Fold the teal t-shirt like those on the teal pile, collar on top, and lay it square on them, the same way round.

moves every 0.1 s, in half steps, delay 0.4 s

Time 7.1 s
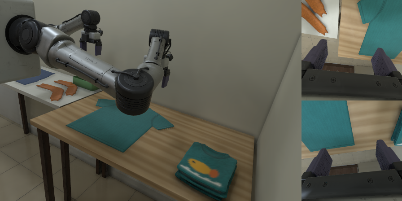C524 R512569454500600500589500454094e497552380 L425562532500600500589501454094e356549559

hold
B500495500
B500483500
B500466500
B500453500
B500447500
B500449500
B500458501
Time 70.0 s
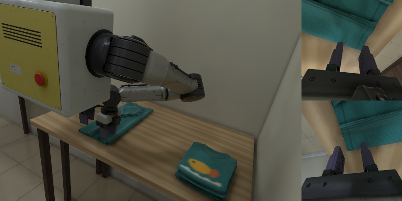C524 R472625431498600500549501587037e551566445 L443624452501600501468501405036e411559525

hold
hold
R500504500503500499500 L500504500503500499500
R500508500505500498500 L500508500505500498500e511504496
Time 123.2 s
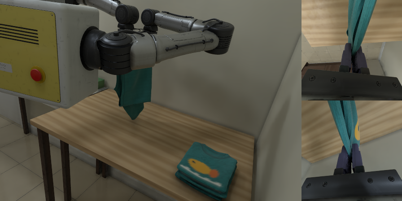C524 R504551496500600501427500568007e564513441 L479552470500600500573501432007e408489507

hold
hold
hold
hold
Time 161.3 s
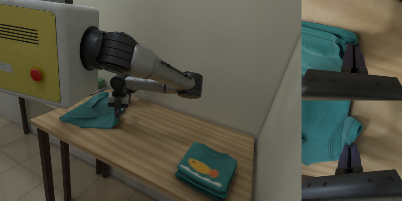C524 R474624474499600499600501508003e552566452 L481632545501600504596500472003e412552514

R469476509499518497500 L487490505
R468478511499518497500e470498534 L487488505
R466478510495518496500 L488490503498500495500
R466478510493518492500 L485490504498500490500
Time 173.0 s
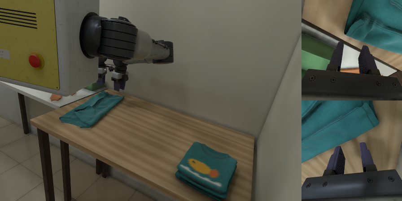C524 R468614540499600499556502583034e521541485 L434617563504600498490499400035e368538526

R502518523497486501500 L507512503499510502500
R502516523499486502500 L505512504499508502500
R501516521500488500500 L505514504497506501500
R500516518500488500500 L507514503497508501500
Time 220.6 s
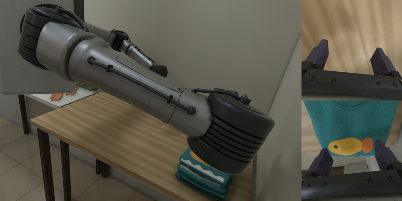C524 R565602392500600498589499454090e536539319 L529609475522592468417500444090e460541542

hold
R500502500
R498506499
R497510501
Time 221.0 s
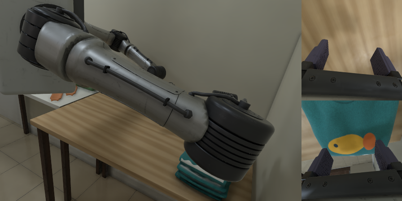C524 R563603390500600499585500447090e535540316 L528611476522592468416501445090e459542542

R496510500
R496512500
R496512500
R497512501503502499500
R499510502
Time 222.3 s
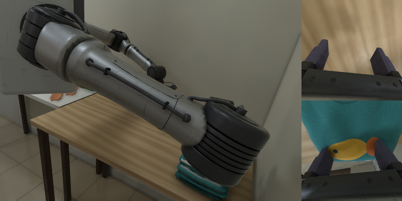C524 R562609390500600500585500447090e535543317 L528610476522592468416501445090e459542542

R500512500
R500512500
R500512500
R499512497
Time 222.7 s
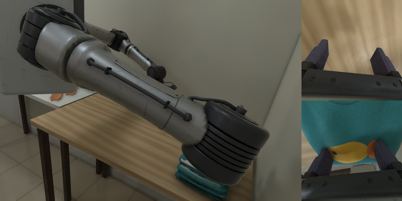C524 R562612390500600500585500447090e535543317 L528610476522592468416501445090e459541542

R499512497
R500512500
R502512501
R500512500
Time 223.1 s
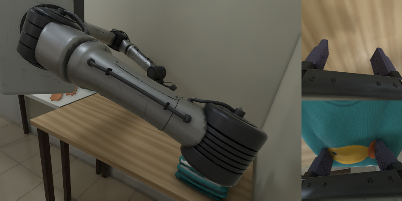C524 R562614390500600500585500447090e535544318 L528611476522592468416501445090e459541542

R498512499500500500503
R500500500
R498498499
hold
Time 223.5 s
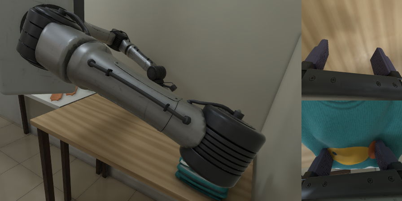C524 R562616390500600500584500447089e535545318 L528610476522592468416501445090e459541542

hold
hold
hold
R500490500
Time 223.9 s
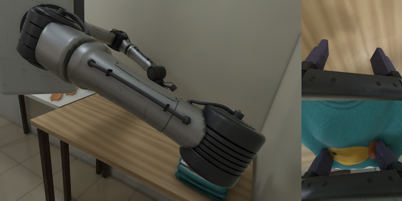C524 R562616390500600500585500447089e535545318 L528611476522592468416501445090e459541542

R499476502
R501468503
R504468506
R506476510
R507484517
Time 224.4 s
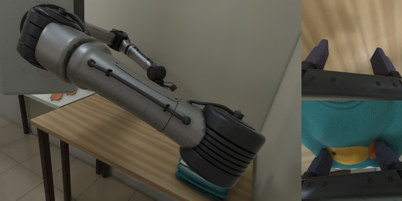C524 R562615390500600500585500447092e535545318 L528611476522592468416501445090e459541542

R514492527
R523496535
R526498539
R525498536
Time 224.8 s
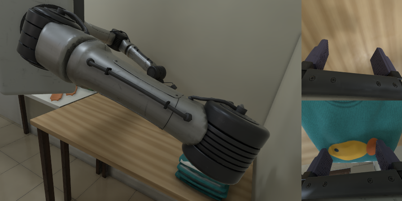C524 R563609391500600500585500447092e535542318 L528611476522592468416501445090e459541542

R514500522
hold
R500500500
hold
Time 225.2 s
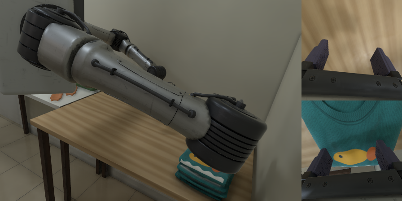C524 R567608398500600500584500446092e538543324 L528610476522592468416501445090e459541542

hold
R500500500
R500500500
R499500502
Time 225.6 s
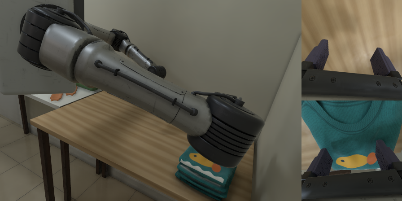C524 R569608400500600500584500447092e539543327 L528611476522592468416501445090e459541542

hold
hold
hold
R495510506
R490520515499500502500
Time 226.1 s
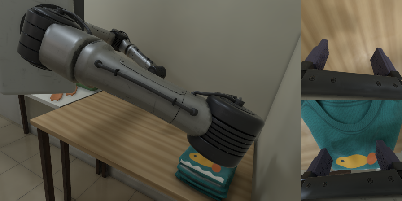C524 R569608401500600500584500447092e539543328 L528611476522592468416501445090e459541542

R491530514
R497534505
R501530498
R499522497
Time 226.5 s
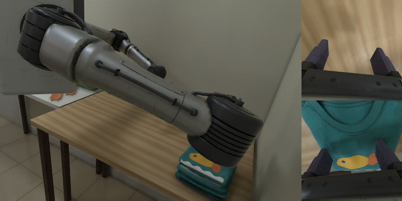C524 R568609402500600500584500446092e539544328 L528611476522592468416501445090e459541542

hold
R500502500
R500488500e504486500
R498474499
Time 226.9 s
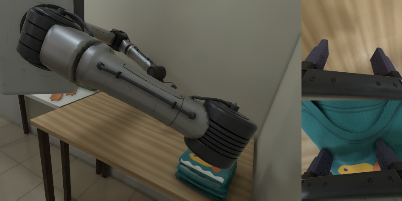C524 R568615403499600500585501447092e539547331 L528611476522592468416501445090e459541542

R501462498
R499460493
R490468457
R477480420
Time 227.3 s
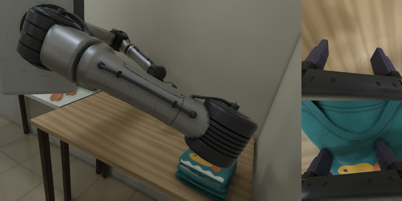C524 R567614403499600500584501447092e539547331 L528611476522592468416501445090e459541542

R469494403
R471504413
R480516441
R489526468
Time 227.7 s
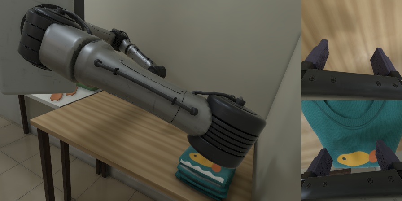C524 R566607397499600500584500447092e539543326 L528610477522592468416501445090e459541542

R495534487
R500536496
R500530500
R500520500
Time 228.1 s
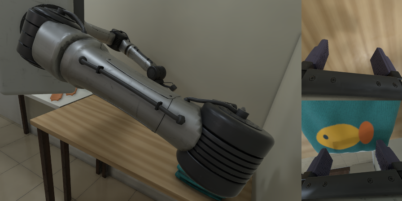C524 R561609382499600500585501447092e532541310 L528611476522592468416501445090e459541542

R500510500
hold
R499490502
R497474501
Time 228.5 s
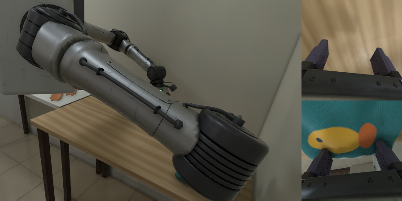C524 R560615381499600500584501447092e531543310 L528610476522592468416501445090e459541542

R500462500e503478495
R505460503
R533470525
R554486544
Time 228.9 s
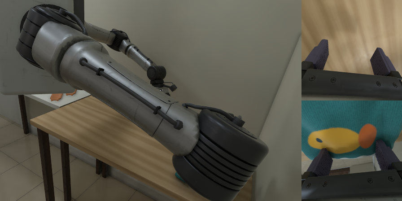C524 R560614381499600500585501447092e531544310 L528611476522592468416501445090e459541542

R547506541
R524522520
R505536503
R499540497
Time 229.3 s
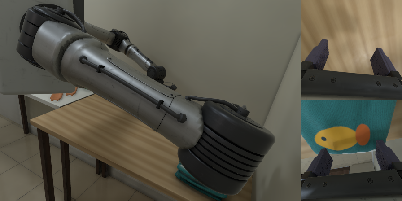C524 R564608384499600500584501446092e532540311 L528611476522592468416501445090e459541542

R500532500
R500520500
R501510498
R498504499
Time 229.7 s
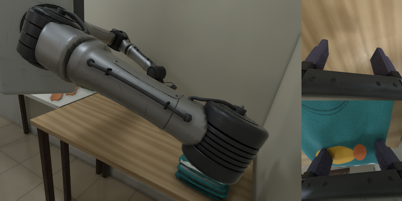C524 R569613388499600500584501446092e535543318 L528611476522592468416501445090e459541542

R498490499
R498474499
R500462500
R502460501
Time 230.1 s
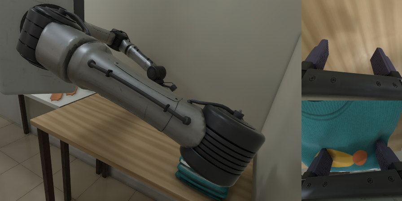C524 R569616388499600500584501447092e535545319 L528610476522592468416501445090e459541542

R500474500e504482497
hold
hold
hold
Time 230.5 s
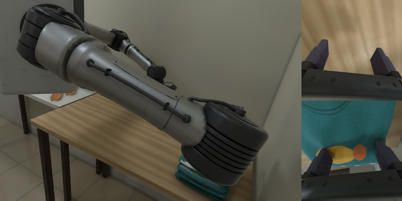C524 R569610388499600500585501447092e535543318 L528611476522592468416501445090e459541542

hold
R516492526
R532488549
R537492560501498498500
R530502552
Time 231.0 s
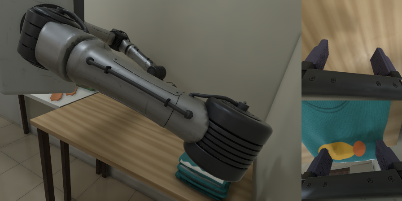C524 R569608387499600500584501446092e535541317 L528611476522592468416501445090e459541542

R518516536
R511526519
R505536507
R503538504
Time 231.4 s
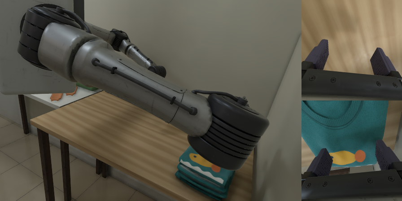C524 R574607395499600500585501447092e539542325 L528610476522592468416501445090e459541542

R500534500
R500522500
R500510500
R500502500
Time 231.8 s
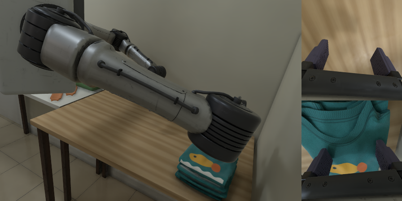C524 R577612401500600500585500447092e540545332 L528611476522592468416501445090e459541542

R498488499
R498474499
R500462500
R505460504
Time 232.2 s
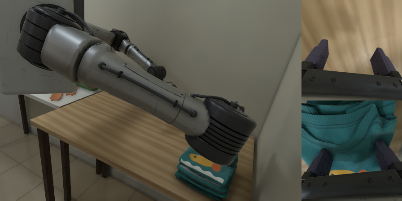C524 R578616401500600500585500447093e540547333 L528610476522592468416501445090e459541542

R516466526e512480526
R529480550
R535492561
R532504553
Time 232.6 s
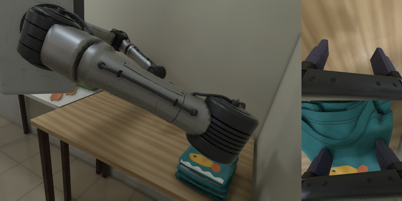C524 R577612401500600500585500447092e540545332 L528611476522592468416501445090e459541542

R521516535
R512526517
R504538506
R501542503
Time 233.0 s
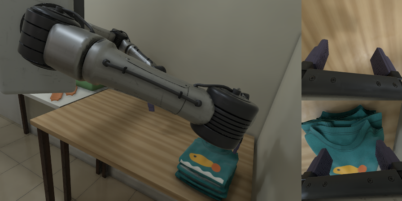C524 R583607409500600500585500447092e543543341 L528610476522592468416501445090e459541542

R499536502
R500522500
R501510498
R499502497
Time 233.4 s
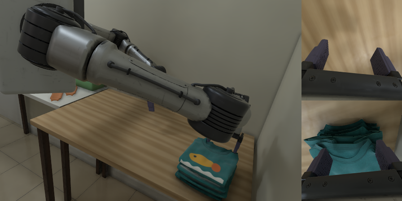C524 R586612414499600500585500447092e543546348 L528611476522592468416501445090e459541542

R498486499
R500470500
R501458498
R501454498
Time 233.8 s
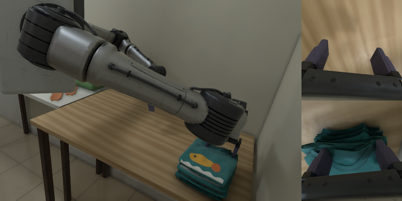C524 R586617414500600500585500447092e542548349 L528610476522592468416501445090e459541542

R495452502e507470490
R488450503
R481448502
R476446499
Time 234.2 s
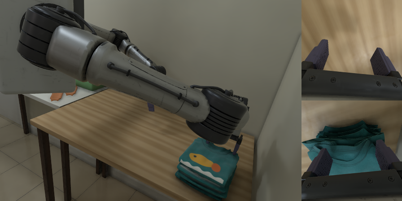C524 R586612414500600500585500447092e543546348 L528611476522592468416501445090e459541542

R474446499
R477450498
R481460498
R486470498
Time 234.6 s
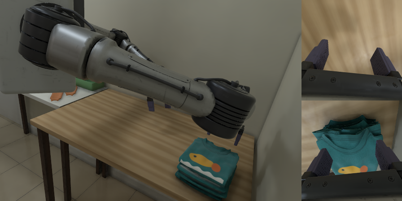C524 R584601414500600500585500447092e544540345 L528610476522592468416501445090e459541542

R492484498
hold
hold
R489496499500502500500
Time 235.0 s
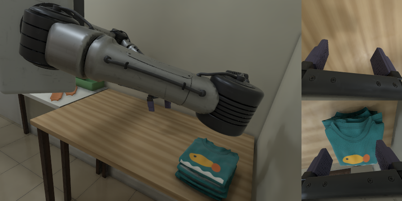C524 R579591414500600500585500447092e544536341 L528611476522592468416501445090e459541542

R476492499
R468490498500502500500
R463488498500504500500
R459486498
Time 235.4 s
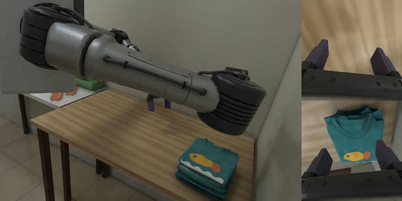C524 R578589413500600500585500447092e544535340 L528611476522592468416501445090e459541542

R454486498499504502500e500488487
R453484497499504502500
R450482498500504500500
R447482499500504500500
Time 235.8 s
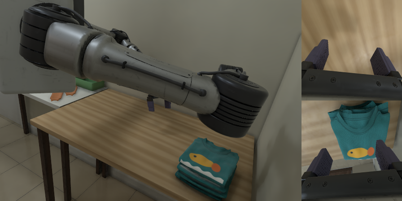C524 R571587413500600500584500445092e544535337 L528611476522592468416501445090e459541542

R445484500500504500500
R445484500499504502500
R445482498499504502500
R445482498500504500500
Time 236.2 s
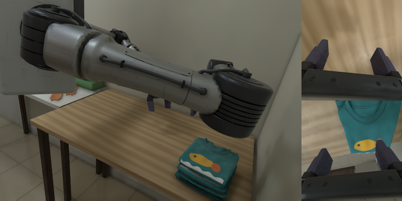C524 R562583413500600500582500443092e543533334 L528610476522592468416501445090e459541542

R447482499500504500500
R451484501500504500500
R453484500499504502500
R456486499499504502500
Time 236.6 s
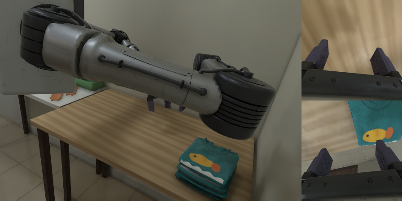C524 R550580413500600500580500441092e543532332 L528610476522592468416501445090e459541542

R461486499
R465488499500502500500
R471490499500502500500e502490501
R483494498
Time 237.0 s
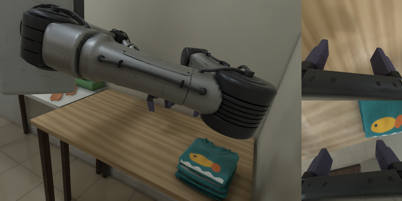C524 R539576413500600500579500438092e543532332 L528611476522592468416501445090e459541542

hold
hold
hold
hold
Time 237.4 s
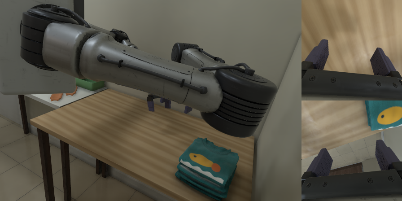C524 R532574413500600500577500437092e543531332 L528610476522592468416501445090e459541542

hold
hold
hold
hold
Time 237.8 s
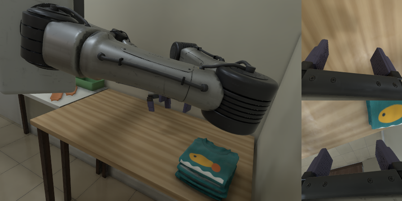C524 R531573412500600499577500437092e543530332 L528611476522592468416501445090e459541542

hold
hold
hold
hold
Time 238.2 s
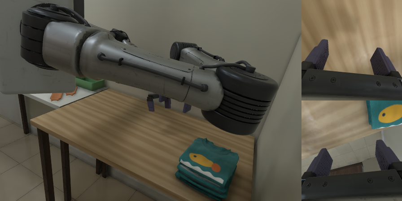C524 R531574412500600499577500437092e543530332 L528611476522592468416501445090e459541542

done
